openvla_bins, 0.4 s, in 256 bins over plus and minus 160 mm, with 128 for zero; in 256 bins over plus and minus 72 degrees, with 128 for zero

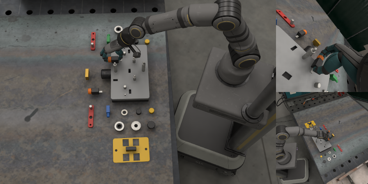R -104 -139 1315, -1 42 91, -100 3 -3, 39, tips 13 13 104, 20 64 105, 5 64 105. Base. Camera 1215, 1 -42 -91

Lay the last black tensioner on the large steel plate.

94 114 131 128 128 128 76 128 128 128 128 128 128 128 128 128 128 128 128
